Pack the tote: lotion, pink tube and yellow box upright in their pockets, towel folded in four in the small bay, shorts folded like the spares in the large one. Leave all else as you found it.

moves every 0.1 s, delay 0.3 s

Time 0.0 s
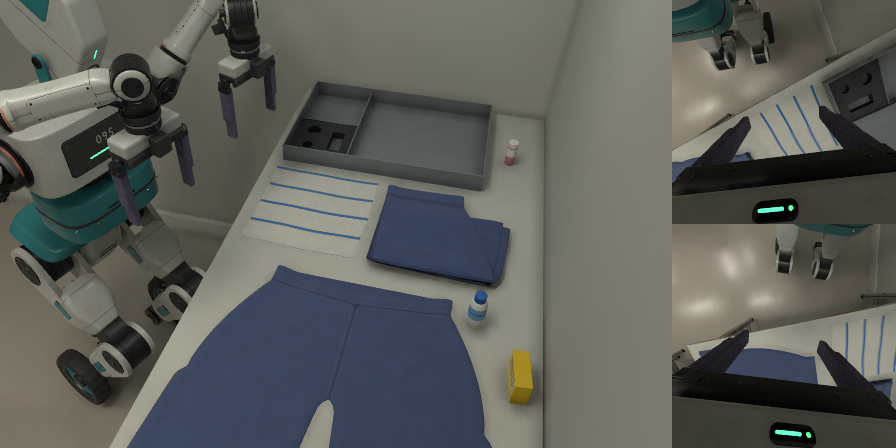C543 R421690469500600500556500583128e350637449 L455698550500600500555500583128e435642622

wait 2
L502499502500498500500
L505498504499495499500
L508497506498492498500
L510496509497489498500
L513495512496486498500e493503514
L515495515495483498500e491504516
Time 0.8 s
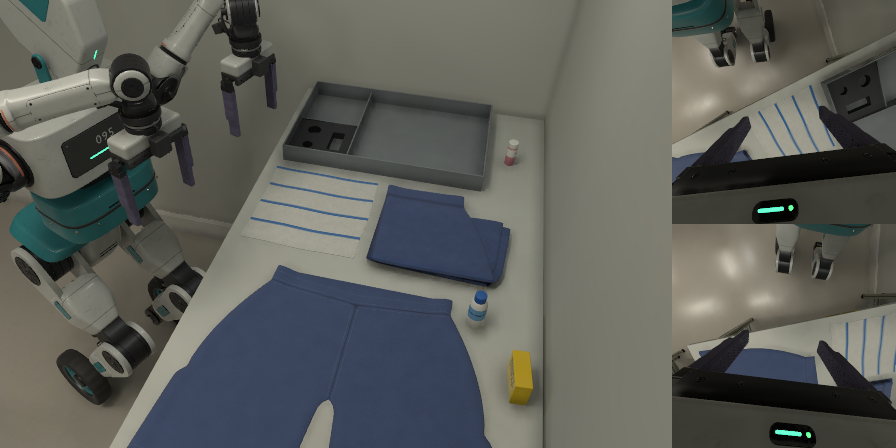C543 R421690469500600500556500583128e350637449 L456698552501600499551500586128e435643623

L517494518495480497500e490506518
L519494521494477498500e490509520
L520494523493475498500e490511521
L521496525492473499500e490513523
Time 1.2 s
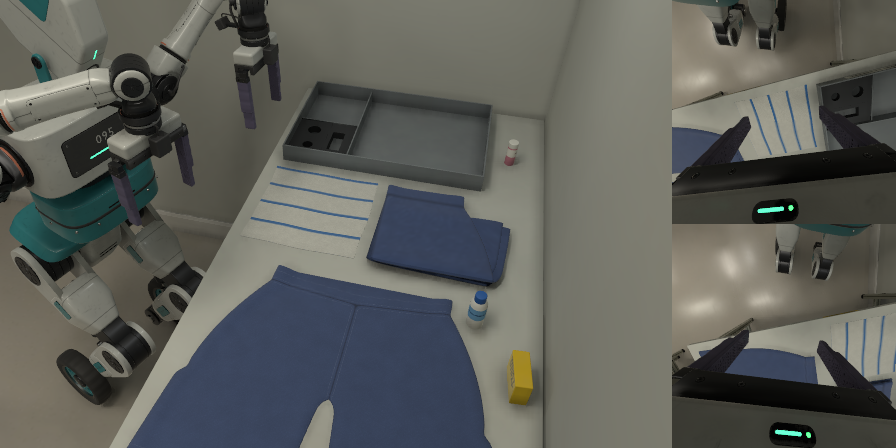C543 R421690469500600500556500583128e350637449 L462695557505600493530505595128e432644629

L521498527491471500500e490516524
L521499528489470501500e490519524
L521502528488469502500e491522523
L521505527488468503500e493524521
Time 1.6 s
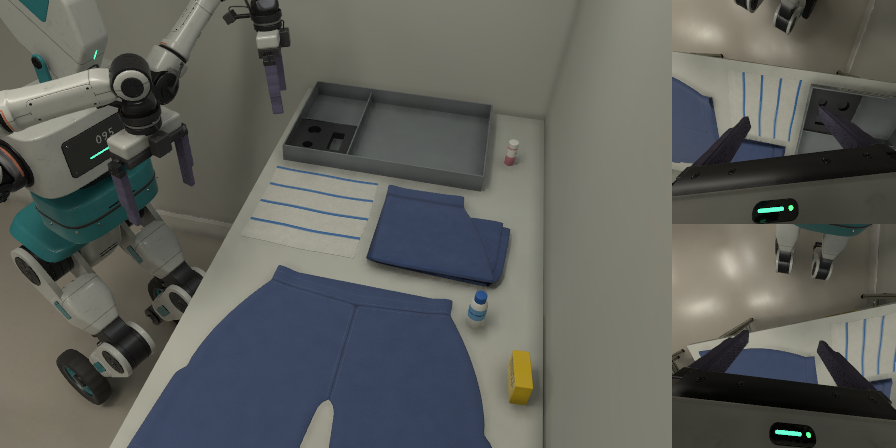C543 R421690469500600500556500583128e350637449 L471693567511598484491517598128e428649638

L520508525487468505500e495527519
L519512522487468507500
L519515518486468508500
L519517512486469509500
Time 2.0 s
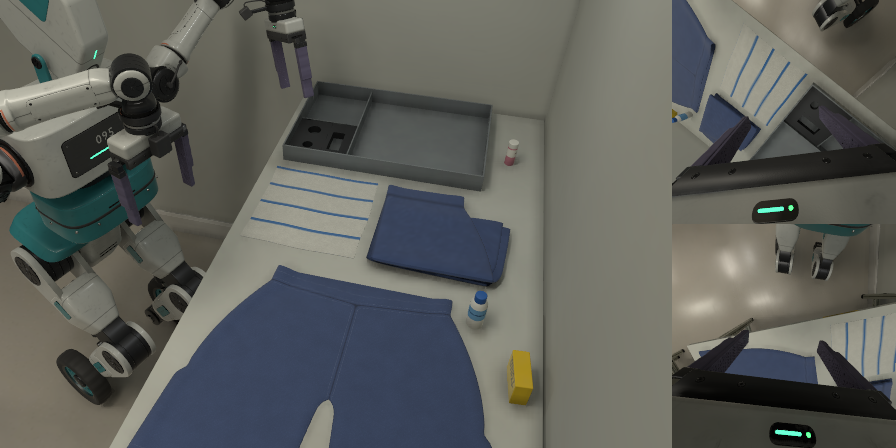C543 R421690469500600500556500583128e350637449 L480695579517595472446533578128e424659649

L518520506486471511500e506532508
L518521500486472512500e511534504
L518521493487474513500e514533500
L516520485488476513500e518530495
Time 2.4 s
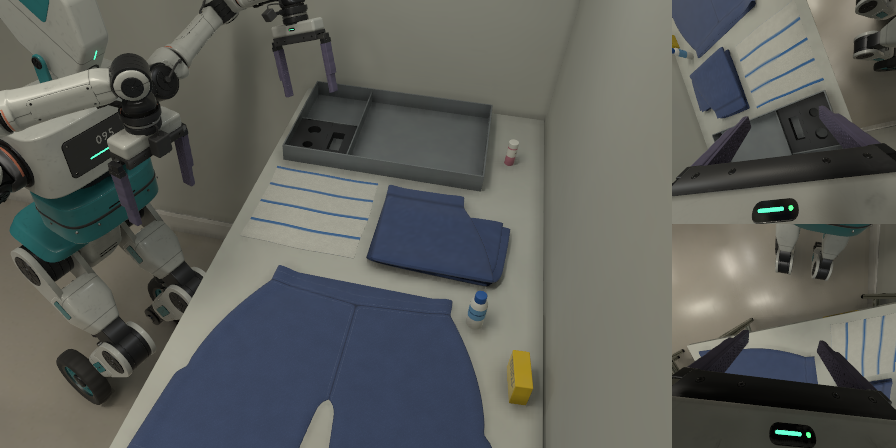C543 R421690469500600500556500583128e350637449 L489702586520590460414535536128e424673656

L515519478489477514500e519527492
L515516473490478513500
L514514468491480513500e523520484
Re500498499 L512510464492481513500e524515481
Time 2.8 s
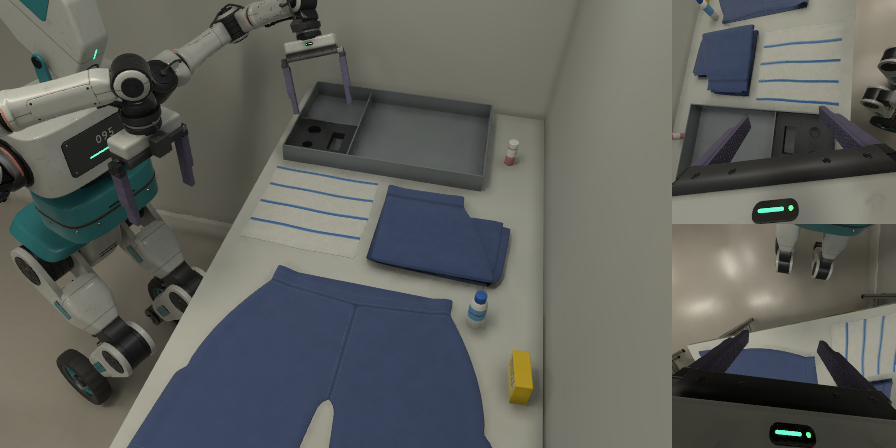C543 R421690469500600500556500583128e350637449 L496711581519585451402519494128e430688656

Re500501499 L512506461494482512500e524508479
Re500503500 L511501458495482510500e524503477
L509499457496483509500e523499477
Re500500500 L506497461497484508500e520494477
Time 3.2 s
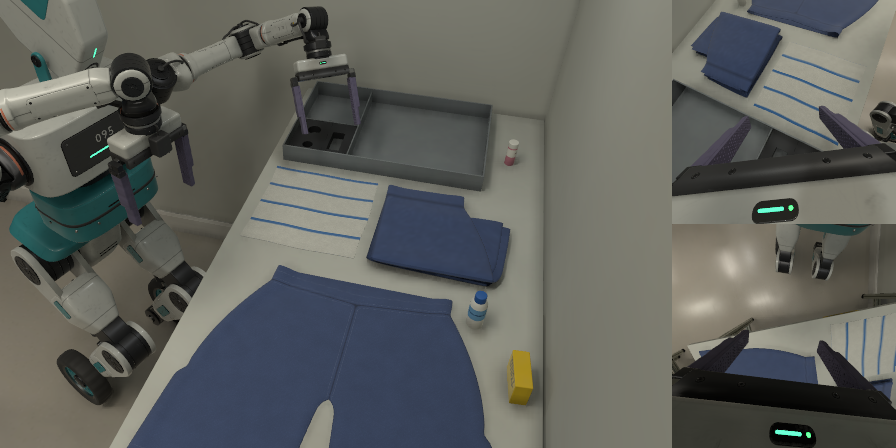C543 R421690469500600500556500583128e350636449 L502716567518582446407497464128e440697649

Re500501500 L502497464500486507500e518489476
L499497467503488505500e516486476
L498496471504489503500e515485476
L498494475505490501500e512483478
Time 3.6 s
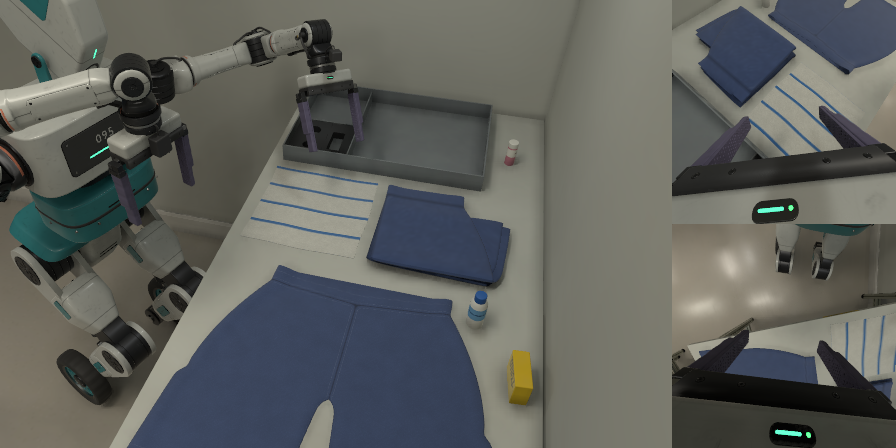C543 R421690469500600500556500583128e350637449 L505716549520583448420482442128e450696638

L499494479505490500500e509479480
L500492483505490498500e506478482
L501491486505490497500e504479484
L501490489504490497500e503480484
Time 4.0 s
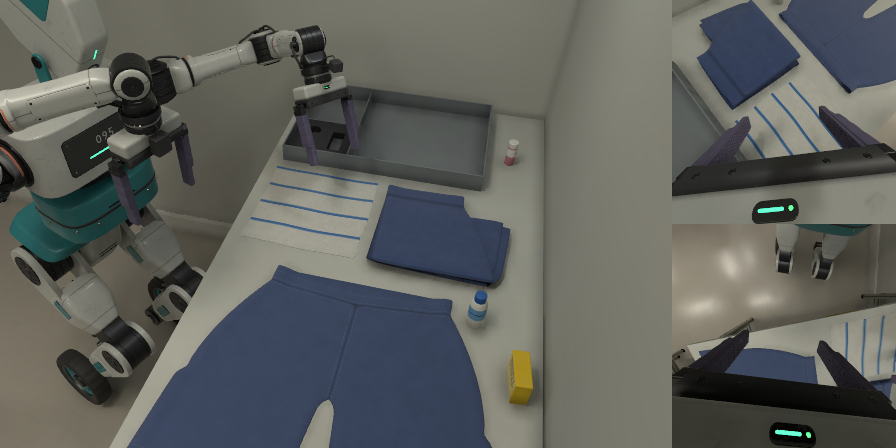C543 R421690469500600500556500583128e350637449 L504714537524587457432484429128e457689627

L502490492503490497500e501481487
L503490495503491496500e500483489
L503490496503492496500e499484490
L503491497502494496500e499486491
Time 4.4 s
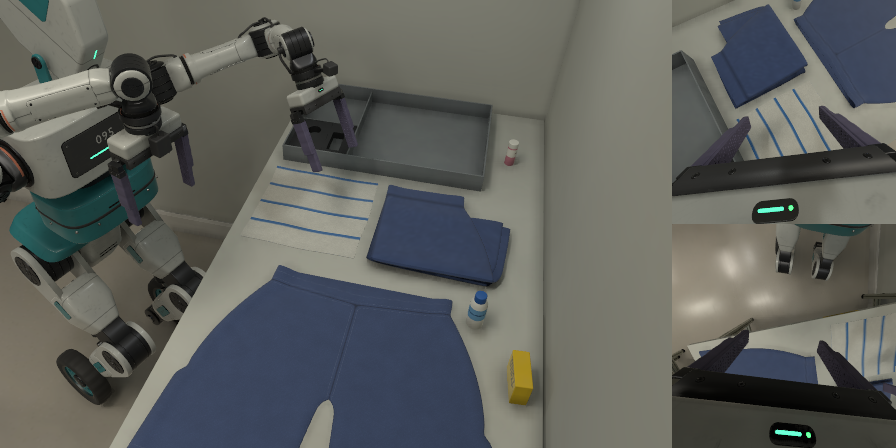C543 R421690469500600500556500583128e350637449 L505710531533589468443492418128e459680619

L502493498502495497500e499489493
L501495499501496497500e498491497
L501496500500497498500
L501497500500498499500
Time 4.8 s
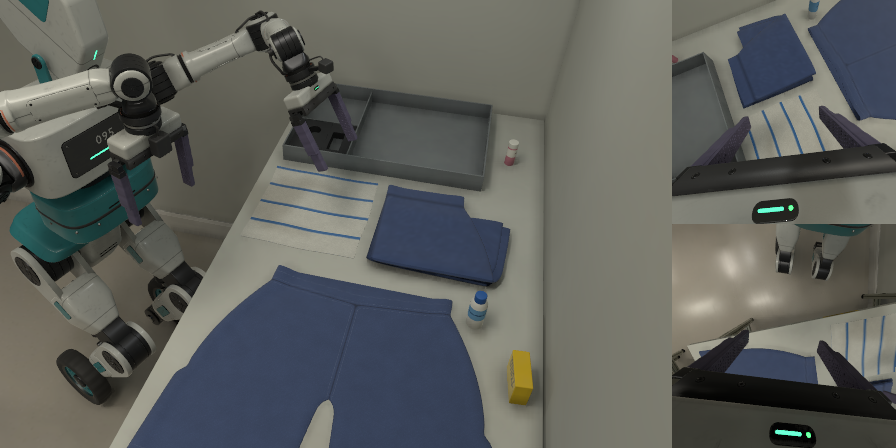C543 R421690469500600500556500583128e350637449 L506706530542587475453498412128e459673614

hold
hold
hold
B501500505
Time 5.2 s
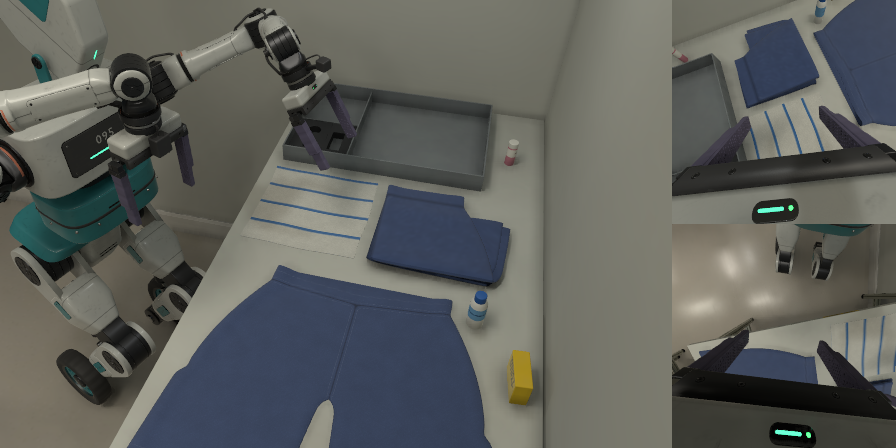C543 R421690469500600500556500583128e350637449 L506704530545587478456500410128e458670613

B504500518
B507500535
R501500501 L501501502 B510500550
R501500501 B512501560
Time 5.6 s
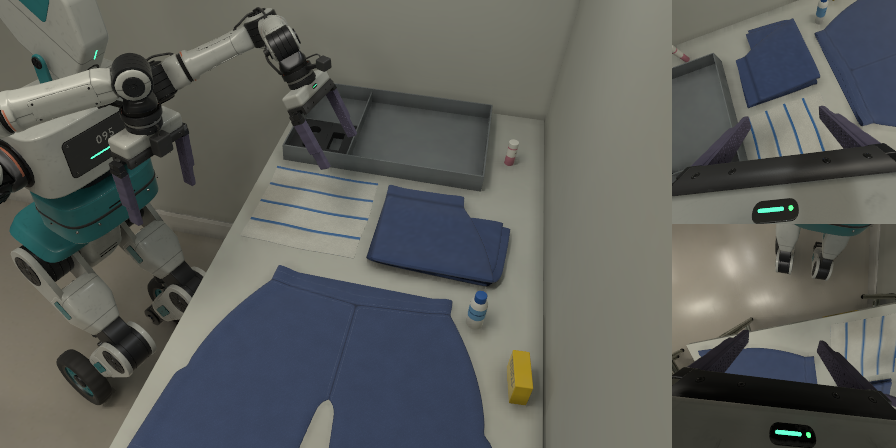C543 R422690469500600500555500584128e351637449 L507704531545586478457500410128e458670614

R501500501 B513501565
B513501565
B511501560
B509501550
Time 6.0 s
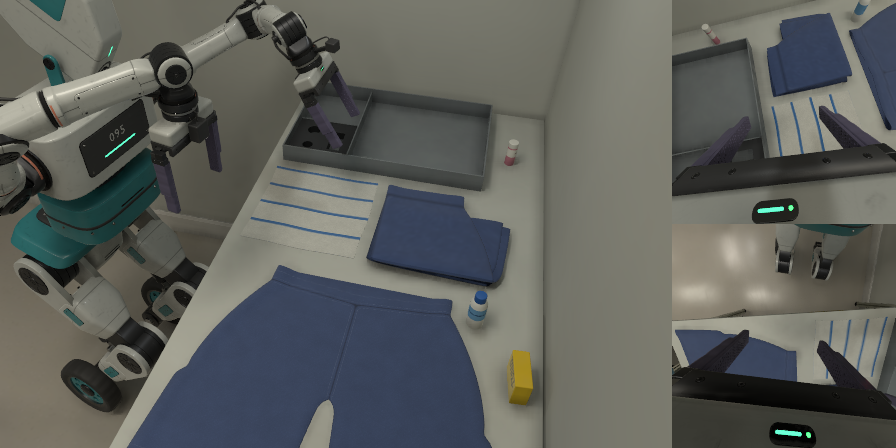C543 R438690480500600500541500591128e368637449 L511704555548586486472500404128e451670627

B507500536
B504500518
R499500498 L500500498 B505500505
B515500499
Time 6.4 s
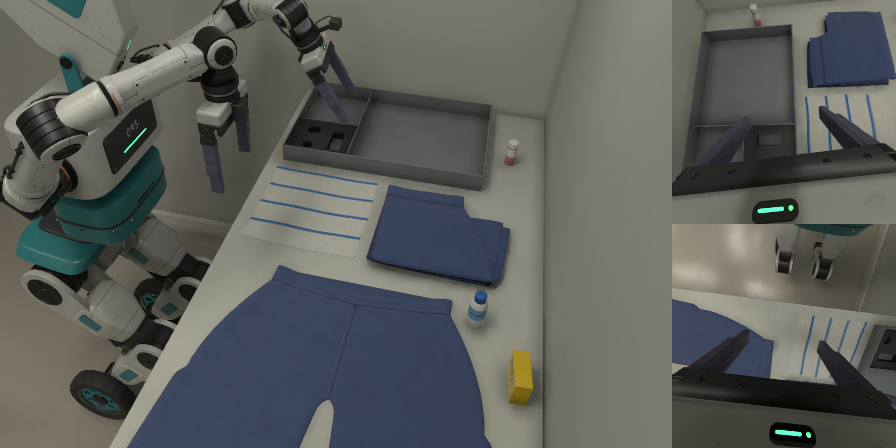C543 R452690495500600500525500597128e390637453 L512704581550586494489499401128e439670643

B530500499
B543500500
B553500501
B558500501
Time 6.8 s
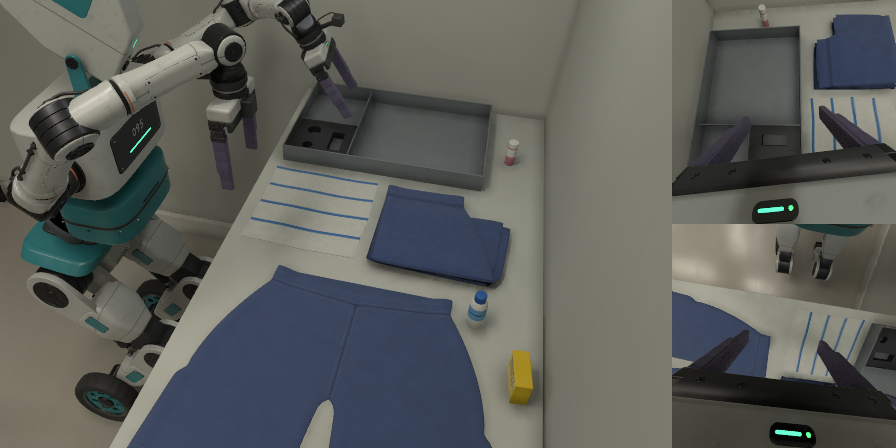C543 R457689496500600500523500597128e396637453 L515704583550586495491500400128e439670644

B558500500
B553500500
B545500500
L499499500 B534500500
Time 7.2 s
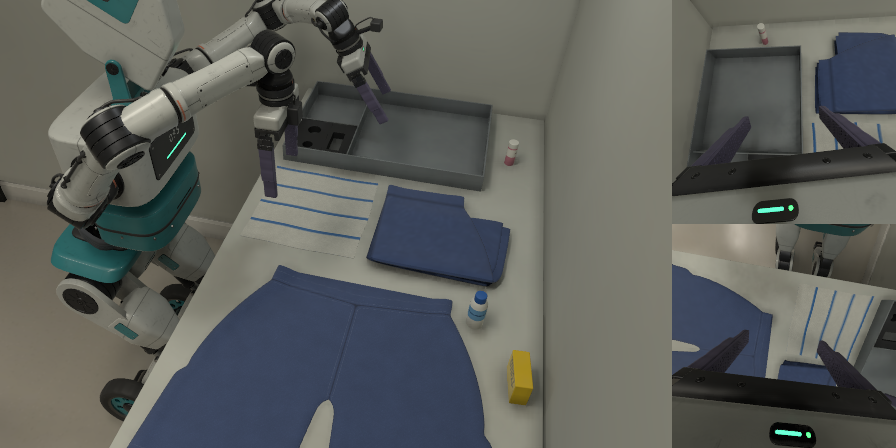C543 R480690490500600500523500597128e417637448 L538704577550587495491500400128e461670639

B520500500
hold
hold
hold
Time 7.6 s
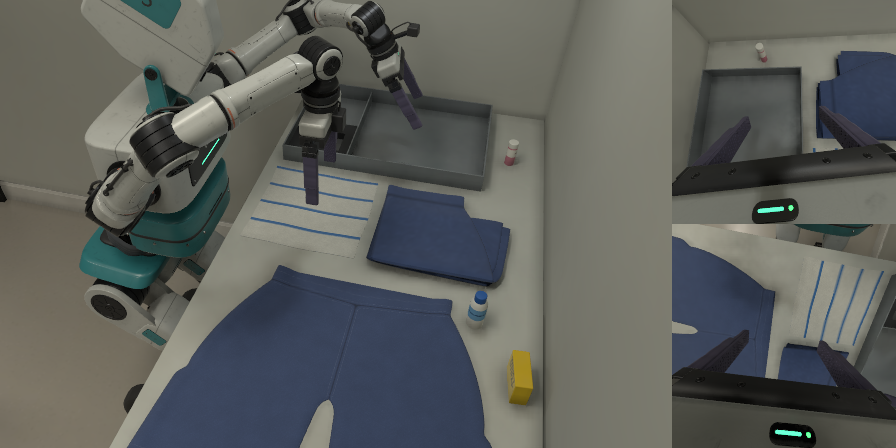C543 R498690486500600500523500597128e437637443 L556705573550587495491500400128e480670635

hold
hold
hold
R502501499500503500500 L502501500
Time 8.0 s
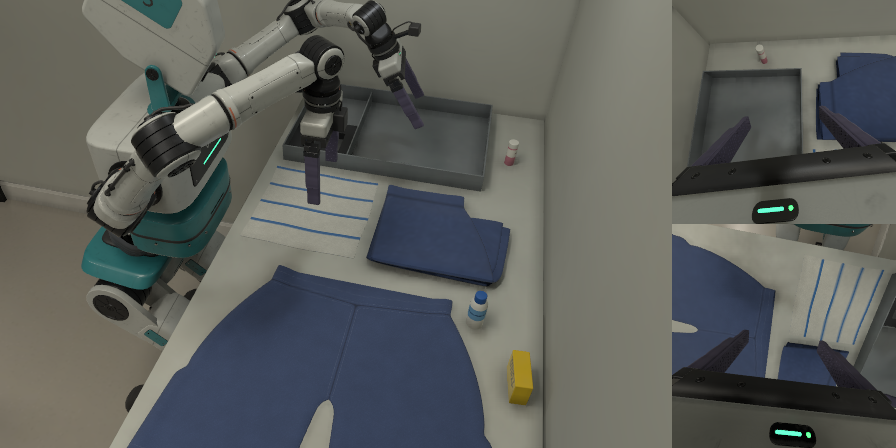C543 R498690486500600500523500597128e438637443 L556704573550587495491500400128e482670634

R505502497500506499497 L504502501500500499497
R508503496500510498500 L506503501
R509504494500514498500 L508504502500500498494
R511505493500517497500 L510504501500500498500
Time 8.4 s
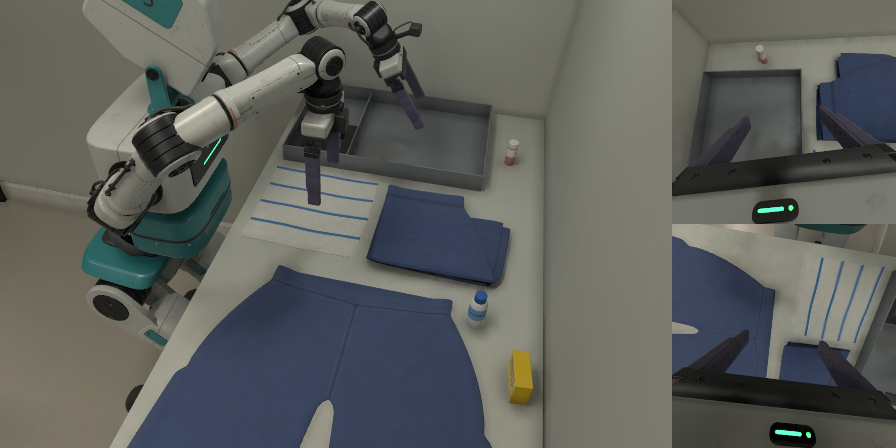C543 R499690486500600500526500597128e439637443 L557704573550586495491500400128e482670634

R512505493500517497496 L510505502500500497500
R512504493500517497500 L510505502
R513505493500517497500e499498504 L510505502500499498495
R513505493500517497500e499497504 L510504501500499497500
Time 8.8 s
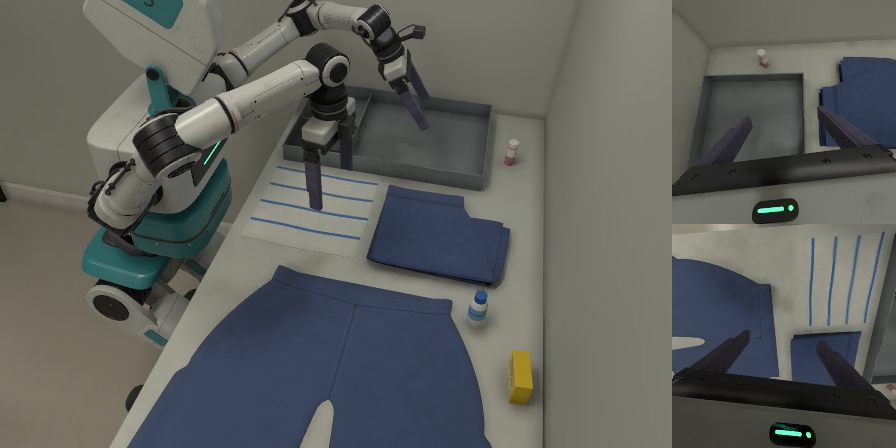C543 R503692483504600499547499589121e439637443 L561706574552585495491500400122e482671634

R512504493501517497496e500499503 L510504502500500497500
R512505493501517497500e500500501 L510505502500500497500
R512505493501517497500 L510506502500499498495
R512505493501517497500 L510504502499500498500
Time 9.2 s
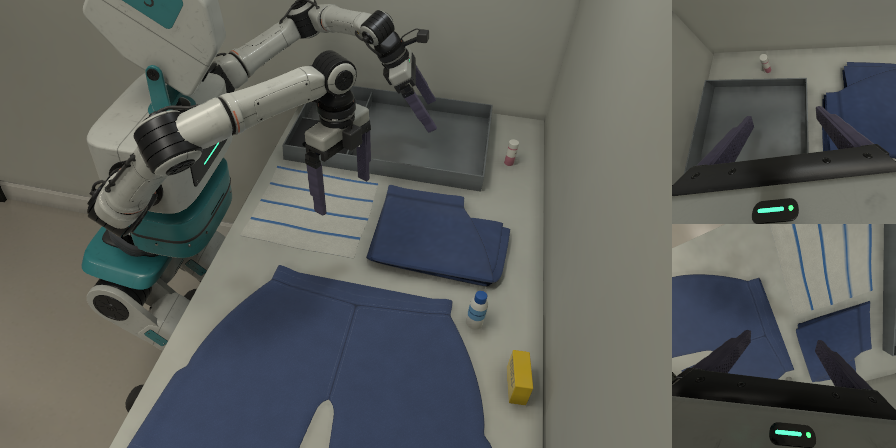C543 R509694480507600498568496573117e439637444 L565708574556583495492500400117e483673634

R512505492501517497495e505506495 L511504502499500497500
R512504493502517497500 L511504502
R512505493502517497500 L510505501500499498495
R512505493502517496500 L510504501500500497500
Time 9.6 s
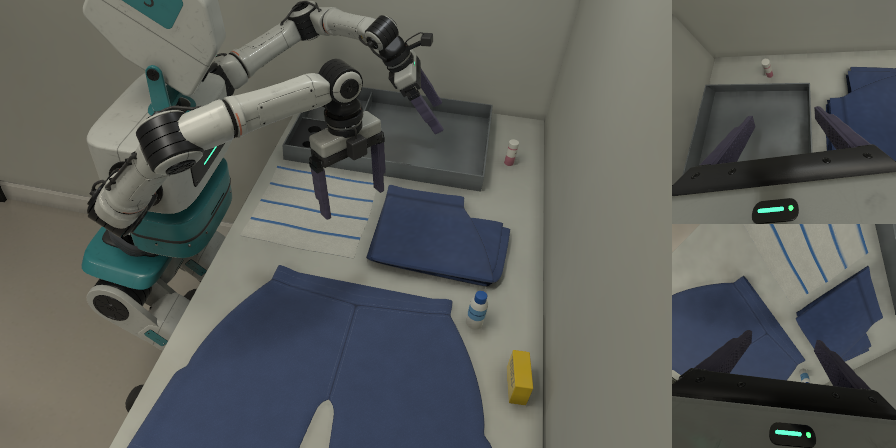C543 R514696476511599497584492553112e439637444 L570710575558581495492500400112e484674634

R512505493502517496496 L510505502500500497500
R512504493502517497500e504504498 L510505502500500497500
R513505493502517497500e506506497 L510505502500499498496
R513505492502517496500e504505497 L510504502500499498500
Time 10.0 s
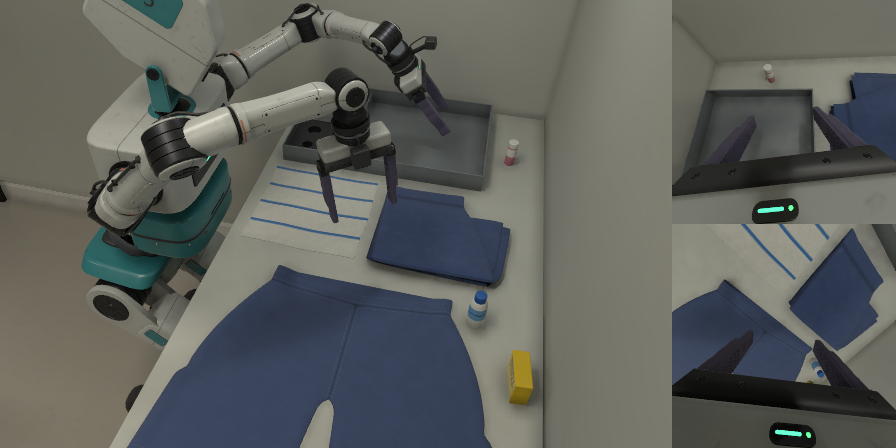C543 R519698473515599497595486529108e441639443 L574712576561579495492500400107e484676634

R512505493503516496496e503505497 L510504502500500497497
R512505493503516496500e504505497 L510505502500500497500
R513506493503517496500e505505497 L510505502500500498500
R513506493503517496500e504505497 L510504502500500498500
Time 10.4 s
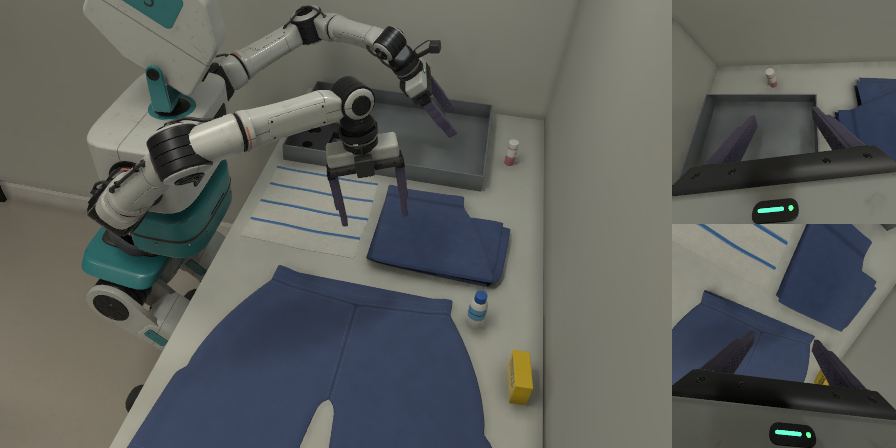C543 R524701470519598496598481503104e443641442 L579714576564577496493500400100e485677633

R513506493504516496496e504506496 L510504502500499497495
R513506492504516496500e503505497 L510505502499499497500
R513506492504516495500e503503498 L510505501499500497500
R514506493504516495500e504505497 L510504502500500498500
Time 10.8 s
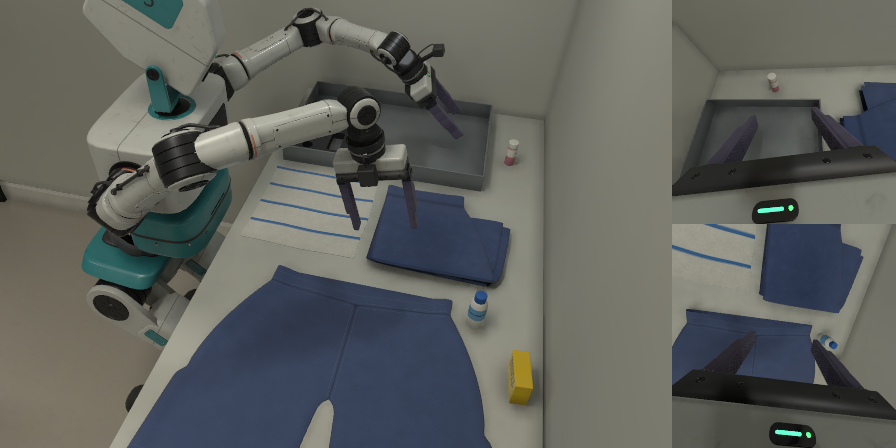C543 R530703467524597495594476477100e445643441 L583716578567574496494500400095e486678633

R514507492504516495496e505508495 L510504502500500498495
R514508492504516495500e505507495 L510505502500500497500
R514508493505516495500e503504498 L510505502
R515508493505516495500e503504499 L510504502500499498500
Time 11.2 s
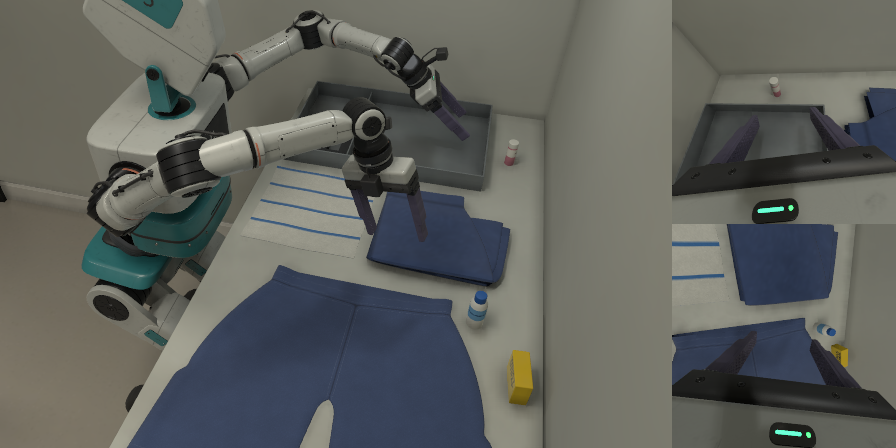C543 R536706463529596494584472453096e446645440 L588718578569572496494500400090e487680632

R515508493505516494496e503506497 L510504501500499497495
R515508492505515494500e503507495 L510504502500500497500
R515508492506515494500e504508495 L510505502500500498500
R515508492506515494500e504508495 L510505502500500498500
